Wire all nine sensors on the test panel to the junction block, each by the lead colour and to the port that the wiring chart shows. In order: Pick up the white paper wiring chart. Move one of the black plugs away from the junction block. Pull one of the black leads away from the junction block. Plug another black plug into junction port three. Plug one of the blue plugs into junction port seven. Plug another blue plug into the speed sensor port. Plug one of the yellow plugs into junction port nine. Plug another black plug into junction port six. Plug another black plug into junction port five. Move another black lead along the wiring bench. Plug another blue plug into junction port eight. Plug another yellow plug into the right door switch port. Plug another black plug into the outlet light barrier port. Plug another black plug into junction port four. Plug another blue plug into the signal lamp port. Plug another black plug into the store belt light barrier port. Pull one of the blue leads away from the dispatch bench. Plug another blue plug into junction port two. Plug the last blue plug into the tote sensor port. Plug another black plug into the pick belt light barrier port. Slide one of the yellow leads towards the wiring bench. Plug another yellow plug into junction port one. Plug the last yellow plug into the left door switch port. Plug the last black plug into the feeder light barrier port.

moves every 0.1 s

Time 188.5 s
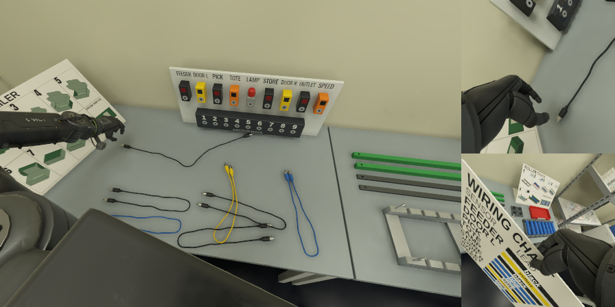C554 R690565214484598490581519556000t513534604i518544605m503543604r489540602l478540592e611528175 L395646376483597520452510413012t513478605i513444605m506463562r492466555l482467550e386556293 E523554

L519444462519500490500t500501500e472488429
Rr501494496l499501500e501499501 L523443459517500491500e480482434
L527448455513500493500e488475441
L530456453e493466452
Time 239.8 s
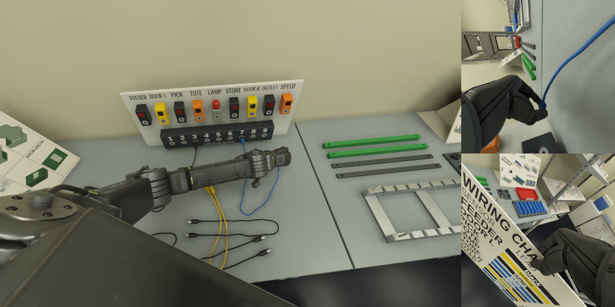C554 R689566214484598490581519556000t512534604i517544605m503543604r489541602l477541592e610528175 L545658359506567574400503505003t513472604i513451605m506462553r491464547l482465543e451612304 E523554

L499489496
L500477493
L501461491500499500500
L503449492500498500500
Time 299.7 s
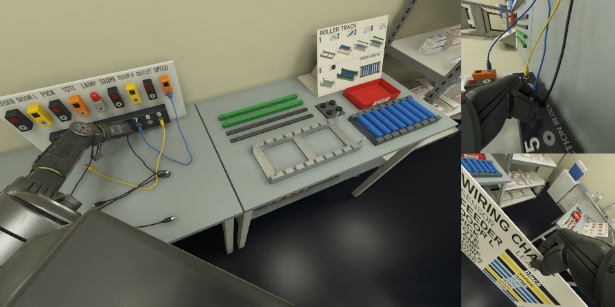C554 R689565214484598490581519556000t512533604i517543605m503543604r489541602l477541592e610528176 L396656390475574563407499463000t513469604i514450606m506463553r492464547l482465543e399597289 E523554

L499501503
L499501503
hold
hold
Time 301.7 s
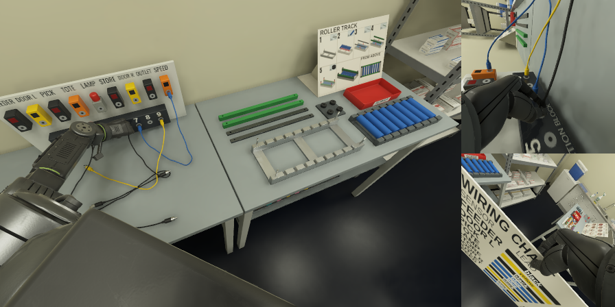C554 R689565214484598490581519556000t512533604i517543605m503543604r489541602l477541592e611528175 L397656389474573563407499463000t513469605i513450606m506463553r492464547l482465543e399597288 E523554

hold
Lt504469484i506531483
Lt505468483i507532481
Lt505466482i507534480
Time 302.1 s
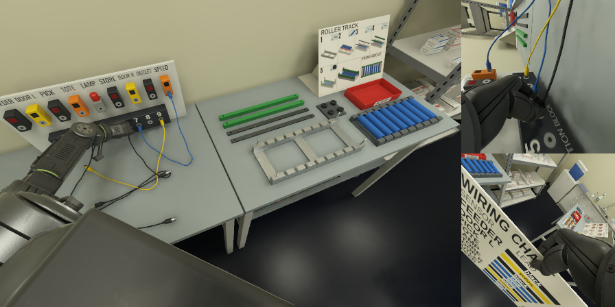C554 R690565214484598490581519556000t512533604i517543605m503543604r489541602l477541592e612528175 L397656388474573563407500463000t511469604i513450606m506463553r492464547l482465543e399597286 E523554

hold
hold
L500500499t502482493i503519492
L499500501t501500500i499500500
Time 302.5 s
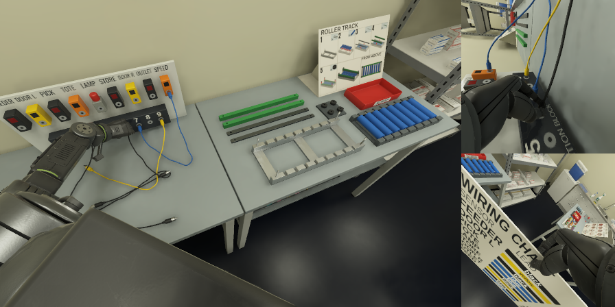C554 R690565214484598490581519556000t512533604i517543605m503543604r489541602l477541592e612528175 L397656389474573563407500462000t511469605i515450606m506463553r492464547l482465543e399597286 E523554

L499500502t500501500i498499500
Lt500502500i495498500
Lt500502499i499499499
Lt500502499i499498499
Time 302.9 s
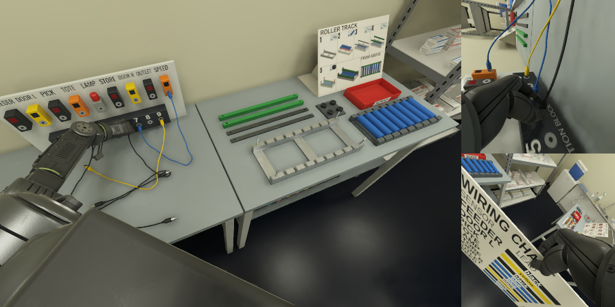C554 R690565214484598490581519556000t512533604i517543605m503543604r489541602l477541592e611528175 L397656390474573563407499463005t511472605i514448606m506463553r492464547l482465543e399597288 E523554

Lt501508499i499493499m500501503r500501503l500502502
L499498499t501508500i499494500m500500505l500501502
L500492495t501505501m499500505r500502506l500502505
L502484491i500499500m499500505r500500503l500500503e484488487
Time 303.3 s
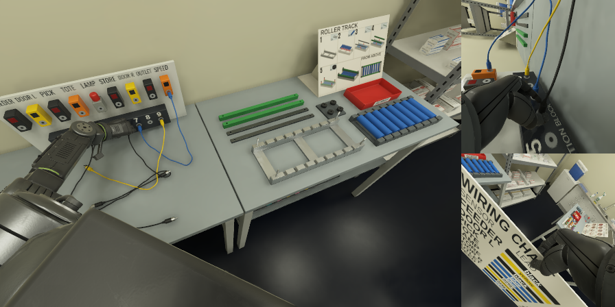C554 R690565214484598490581519556000t512533604i517543605m503543604r489541602l477541592e611528175 L397655389474573563407499463015t512480604i513442606m506463557r492465550l482466546e399597287 E523554

L505479486501502500500i500501500m500500502r500500503l500500502e479484481
L509475483502506500500m500500502r500500502l500500501e479483479
L517475479504514500500m500500502r500501503l501501503e484489478
L524474476506521499500
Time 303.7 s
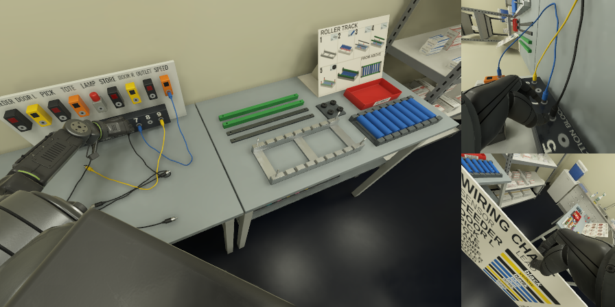C554 R690565214484598490581519556000t512533604i517543605m503543604r489541602l477541592e611528175 L400648384478572566405500468014t512480605i513442606m505463560r492466554l482467548e392592280 E523554

L529474474507526499500m500500502l500500501
L531474473508528499500
Rt500529484 L532474473508530499500
L532474474508530499500
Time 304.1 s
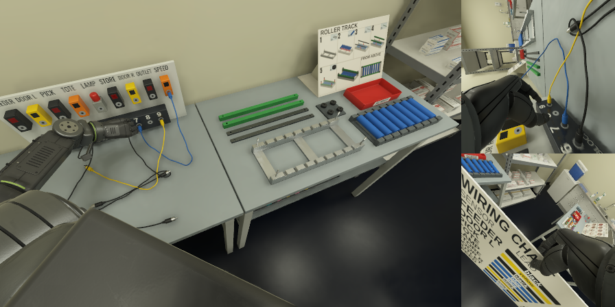C554 R690565214484598490581519556000t512533604i517543605m503543604r489541602l477541592e611529175 L412639375500566575400501499014t512480605i513442606m505463562r492466555l482467550e390592273 E523554

L531474474508530499500
L530476475508528499500l501500501e497497495
L525479480507524499500
L519484485505518499500
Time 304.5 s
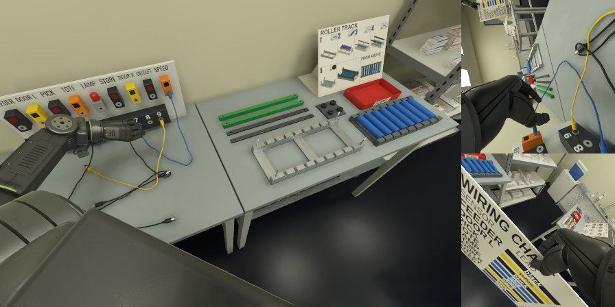C554 R690565214484598490581519556000t512533604i517543605m503543604r489541602l477541592e611528175 L423630367525559577405500531014t512480605i513442606m505463562r492466555l482467550e389591270 E523554

L510491491503511499500
L504496496
hold
L499500500500501500500
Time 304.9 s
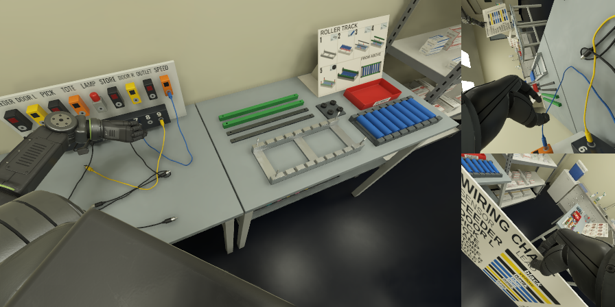C554 R690565214484598490581519556000t512533604i517543605m503543604r489541602l477541592e611528175 L426628365533557575408500540014t512480605i513442606m505463562r492466555l482467550e389591270 E523554

L499500499
hold
B500501503
B501506513
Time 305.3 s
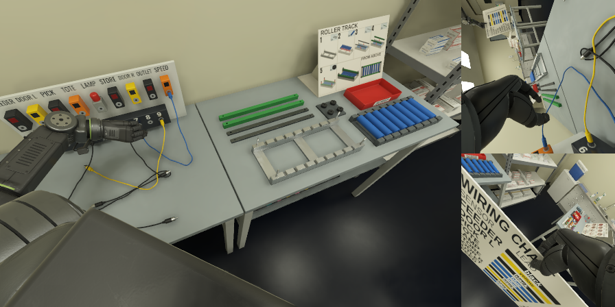C554 R690565214484598490581519556000t512533604i517543605m503543604r489541602l477541592e611528176 L426628365533557575408500540014t512480605i513442606m505463562r492466555l482467550e389591270 E523554

B501513528
B502519543
B502525555
B502529564
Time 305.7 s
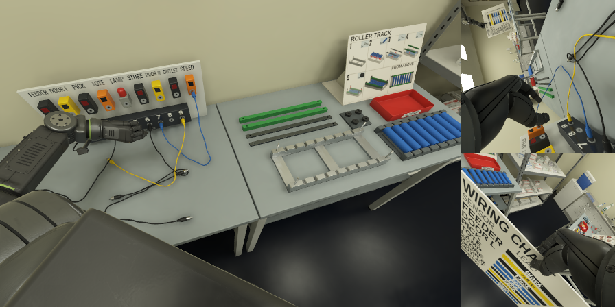C554 R689566214484598490581519556000t512533604i517543605m503542604r489540601l477541592e610528176 L425628365533557575408500540014t512480605i513442606m505463562r492466555l482467550e388591271 E523554

B502532571
B502534575
B502534575
B502532572
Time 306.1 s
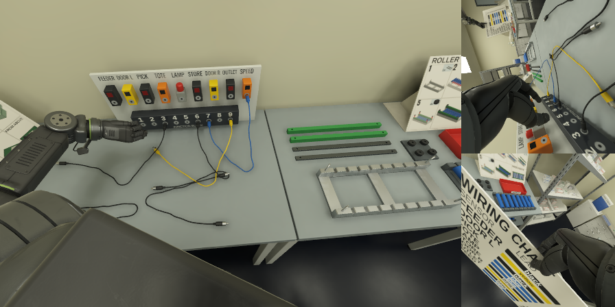C554 R690565214484598490581519556000t512533604i517543605m503542604r489541602l477541592e611528175 L426628365533557575408500540014t512480605i513442606m505463562r492466555l482467550e389591270 E523554

B502529566
B502526557
B502521545
B501514532
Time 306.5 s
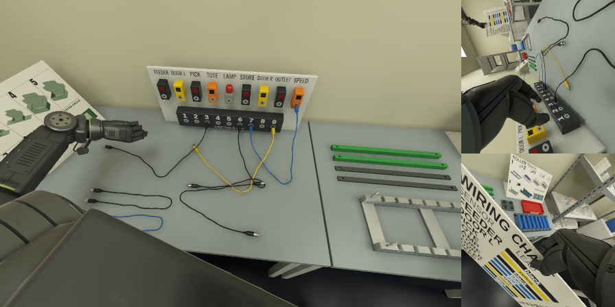C555 R690565214484598490581519556000t512533604i517543605m503543604r489541602l477541592e612528174 L426628365533557575408500540014t512480605i513442606m505463562r492466555l482467550e390591270 E523554

B501507517
hold
hold
hold
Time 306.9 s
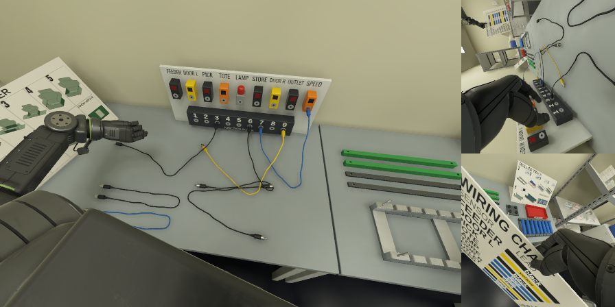C554 R690565214484598490581519556000t512533604i517543605m503543604r489541602l477541592e612528175 L426628365533557575408500540014t512480605i513442606m505463562r492466555l482467550e389591270 E523554

hold
hold
L498501500500501500500
L505501499497504501500
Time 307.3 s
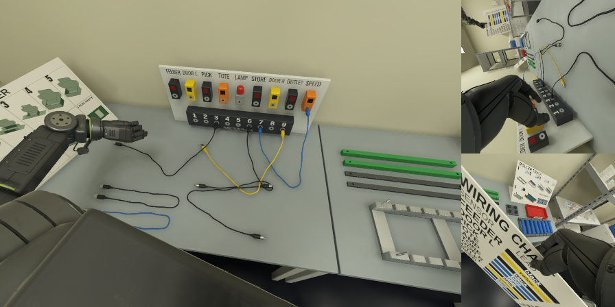C554 R690565214484598490581519556000t512533604i517543605m503543604r489541602l477541592e611528175 L426628365533557575408500540014t512480605i513442606m505463562r492466555l482467550e389591270 E523554

L513502497495509503500
L523503495491516506500
L530505494488522508500
L535506493486525510500e503478546
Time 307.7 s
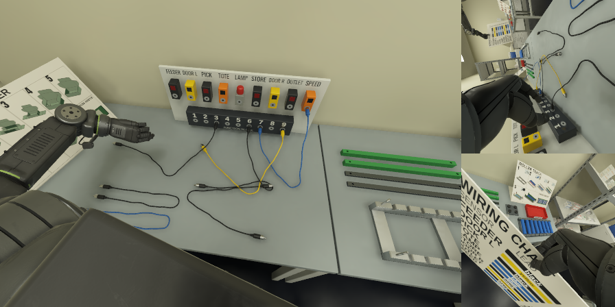C554 R690565214484598490581519556000t512533604i517543605m503542604r489541602l477541592e611529175 L433629363540565564416499554014t512480605i513442606m505463562r492466555l482467550e389588278 E523554

L538507491486526510500e506476548
L540508488487527511500e511480546
L542508484488528511500e517489543
L545509480490529511500e522495540
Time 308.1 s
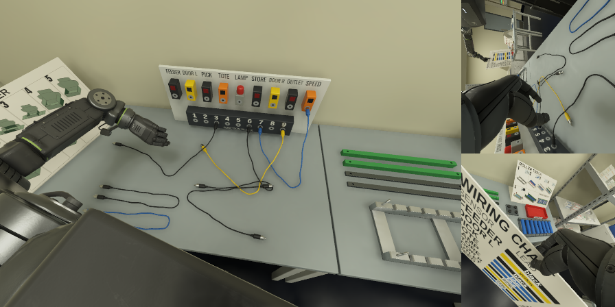C554 R690565214484598490581519556000t512533604i517543605m503542604r489541602l477541592e611528175 L448633359547579539437500578014t512480605i513442606m505463562r492466555l482467550e392581293 E523554

L549511476491529511500e524493540
L551512471494528510500e524491538
L552514467495528508500e525491535
L552515463497526506500e526496530
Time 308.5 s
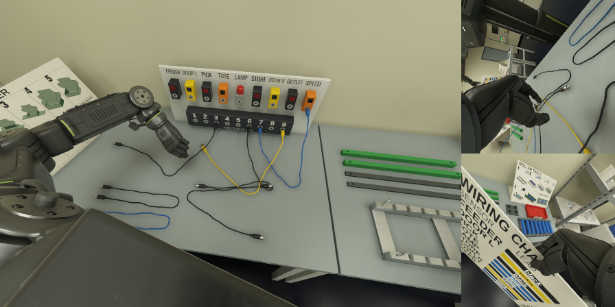C554 R690565214484598490581519556000t512533604i517543605m503543604r489541602l477541592e611528175 L465637349546587516466501594014t512480605i513442606m505463562r492466555l482467550e400579306 E523554

L551515461498524503500e527500526
L549516458499521500500e525501522
L547516456499519498500e525502520
L545517454499517495500e524508515
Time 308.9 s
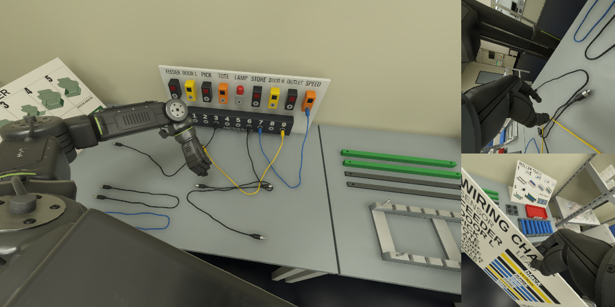C554 R689566214484598490581519556000t512533604i517543605m503542604r489541602l477541592e611529175 L480643337546589504489501599014t512480605i513442606m505463562r492466555l482467550e409579314 E523554

L543517452499516493500e522515509
L541517451499514491500e520520503
L539517449499512489500e519523500
L538517449498510487500e518524496
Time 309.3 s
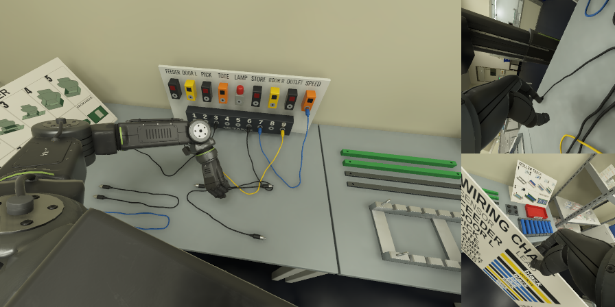C554 R689565214484598490581519556000t512533604i517543605m503542604r489541602l477541592e611528175 L497649318554584493509502600014t512480605i513442606m505463562r492466555l482467550e416585316 E523554

L537518447498508486500e517529491
L536518447497507485500
L533517448497505484500
L527514456497504486500
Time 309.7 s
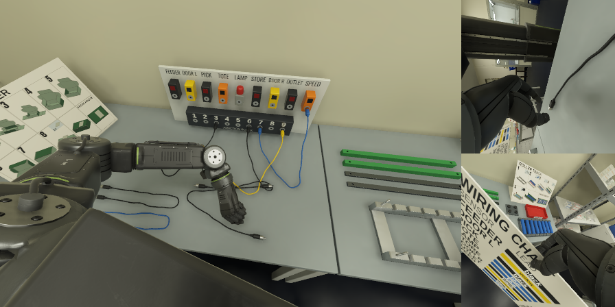C554 R689566214484598490581519556000t512533604i517543605m503543604r489541602l477541592e611528175 L509655302564575486518503598014t512480605i513442606m505463562r492466555l482467550e422595312 E523554

L520511466498503489500
L511506480
Rt500530483r502496499 L504503491
hold
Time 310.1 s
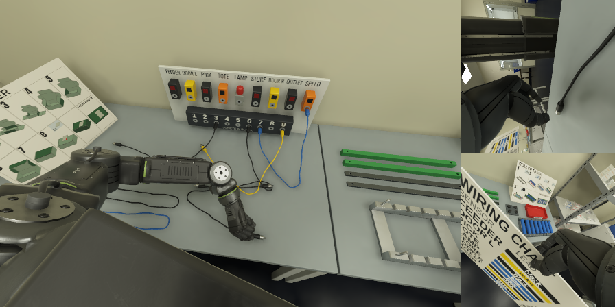C554 R689566214484598490581519556000t512533604i517543605m503543604r489541602l477541592e611528175 L516658291572567482522503598014t512480605i513442606m505463562r492466555l482467550e424600310 E523554

L499500499500500499500
hold
hold
L498500500
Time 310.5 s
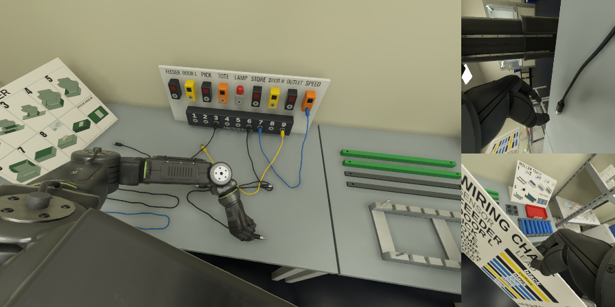C554 R689566214484598490581519556000t512533604i517543605m503543604r490541603l477541592e611528175 L516658291572567482522503598014t512480605i513442606m505463562r492466555l482467550e424600309 E523554

hold
L500504500
L504511499
L506517499
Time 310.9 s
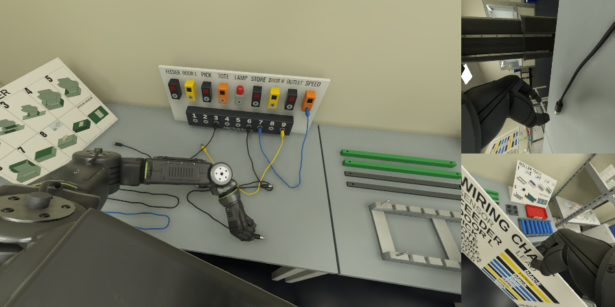C554 R689566214484598490581519556000t512533604i517543605m503543604r490541603l477541592e611528175 L517659291572567482522503598014t512480605i513442606m505463562r492466555l482467550e425601309 E523554

L506521499
L505520499
L502518499
L500514499
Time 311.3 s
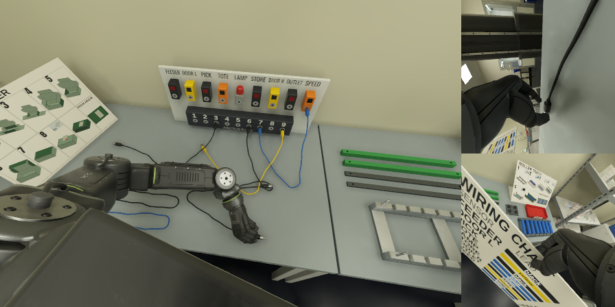C554 R689566214484598490581519556000t512533604i517543605m503543604r490541603l477541592e611528175 L519666291572566481522503597014t512480605i513442606m505463562r492466555l482467550e429604308 E523554

hold
hold
hold
hold
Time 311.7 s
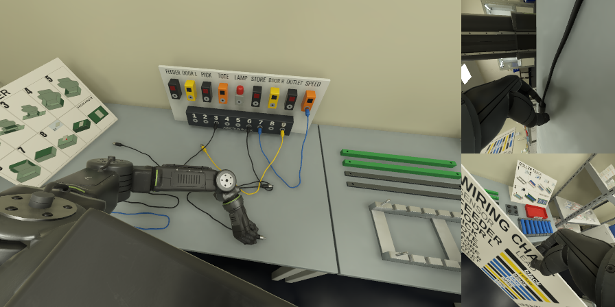C554 R689566214484598490581519556000t512533604i517543605m503543604r490541603l477541592e611528175 L519668291572567482522503598014t512480605i513442606m505463562r492466555l482467550e430605307 E523554

hold
L499500500500501500500
L499499500
hold
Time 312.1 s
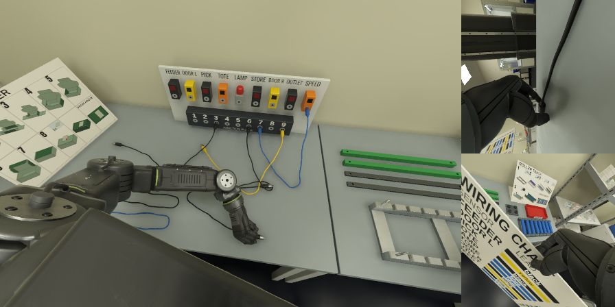C554 R689566214484598490581519556000t512533604i517543605m503543604r490541603l477541592e611528175 L519668291572567481523503597014t512480605i513442606m505463562r492466555l482467550e430605307 E523554

hold
hold
L499500499
hold
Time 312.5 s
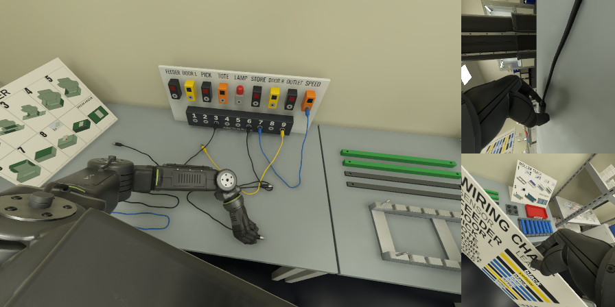C554 R689566214484598490581519556000t512533604i517543605m503543604r490541603l477541592e611528175 L519668291572567481523503597014t512480605i513442606m505463562r492466555l482467550e430605307 E523554

hold
L499500499
hold
L499501499
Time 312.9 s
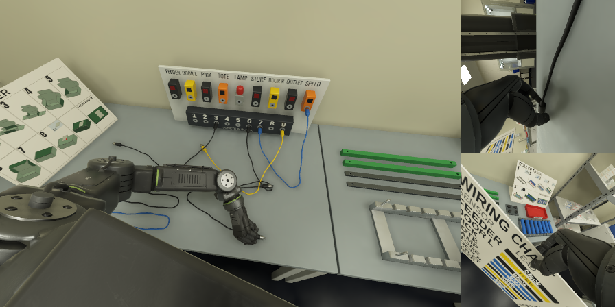C554 R689566214484598490581519556000t512533604i517543605m503543604r490541603l477541592e611528175 L519668291572567481523503597014t512480605i513442606m505463562r492466555l482467550e430605307 E523554

hold
L499500499
Lt501499500
hold
Lt502499499
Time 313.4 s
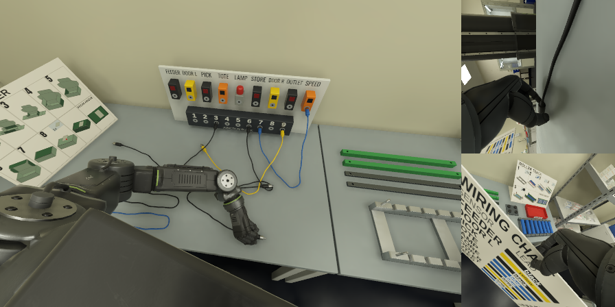C554 R689566214484598490581519556000t512533604i517543605m503543604r490541603l477541592e611528175 L519669291572567481523503597014t512479605i513442606m505463562r492466555l482467550e430605307 E523554

hold
Lt501494500i500506500
Rt501530484i499478487r500495497 Lt500496500
Lt500496500i500507499
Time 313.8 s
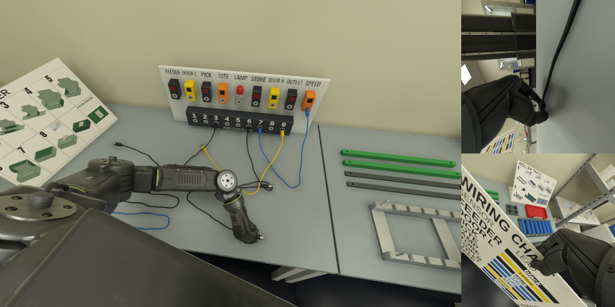C554 R689566214484598490581519556000t512533604i517543605m503543604r489541602l477541592e611528175 L519669291572567481523503597007t512475604i513447606m505463562r492466555l482467550e431605307 E523554

Lt501495500i501507500
hold
Lt501500500i500501500
Lt501495498i501506497m500500499r500500499l500500499
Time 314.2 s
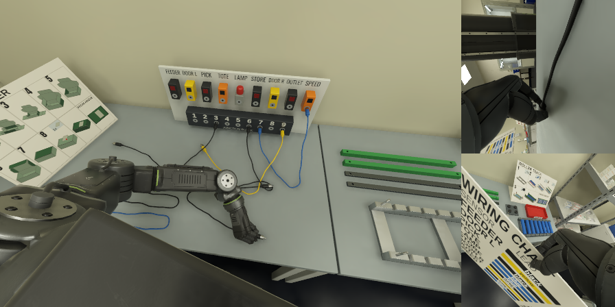C554 R689566214484598490581519556000t512533604i517543605m503542604r489540602l477541592e611528175 L519669291572567481523503597005t512474605i513450606m505463562r492466555l482467550e431605307 E523554

Lt501490496i501510495m500500497r500500497l500500498
Lt501492498i501506498
Lt501494499i501504499m500500497l500500498
Lt501495499m500500497r500500498l500500498
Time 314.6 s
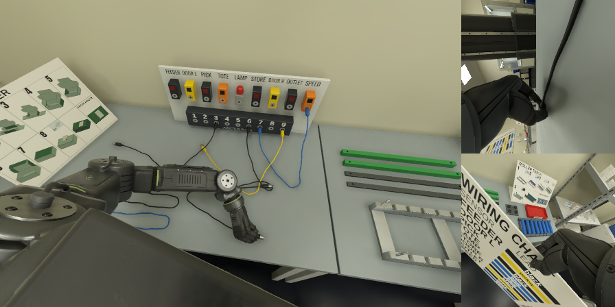C554 R689566214484598490581519556000t512533604i517543605m503542604r489540602l477541592e611528175 L519669291572567481523503597003t512473604i514451605m505463559r492466553l482467548e431605307 E523554

Lr500500498
Lm500500497r500500498l500500498
hold
L499498499
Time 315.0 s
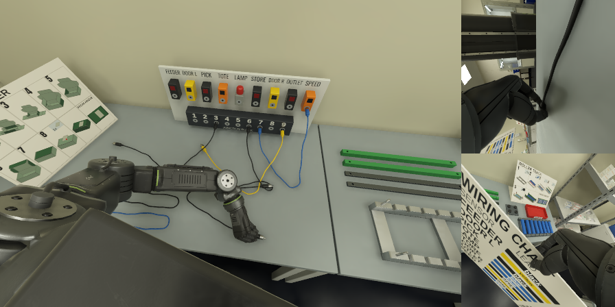C554 R689566214484598490581519556000t512533604i517543605m503542604r489540602l477541592e611528175 L519669291572567481523503597004t512473604i514451605m506463556r492466551l482467546e431605307 E523554

L499489499r499499499l500499499
L498479499e493490508
L498472500
L498472499
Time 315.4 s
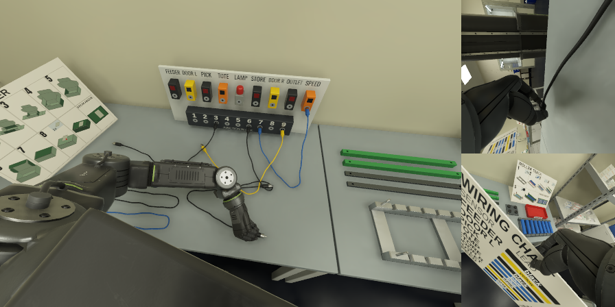C554 R689565214484598490581519556000t512533604i517543605m503542604r489540602l477541592e611528175 L519662291572567481523503597004t513474604i514451605m506463556r491465550l482466545e428603309 E523554

L499480500
L499489500
L499496500
hold
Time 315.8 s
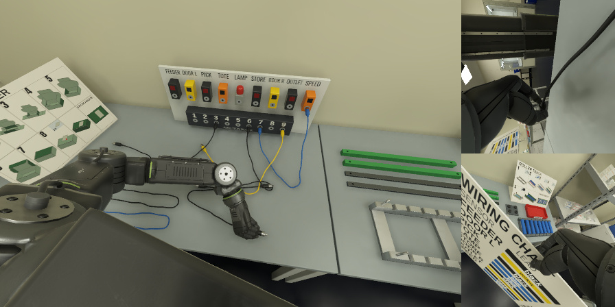C554 R689565214484598490581519556000t512533604i517543605m503542604r489540602l477541592e611528175 L519658291572567481523503597004t513474604i514451605m506463556r491465550l482466545e427601310 E523554

hold
L496494507500494500500
L494487515500488500500
L490478527501480500500
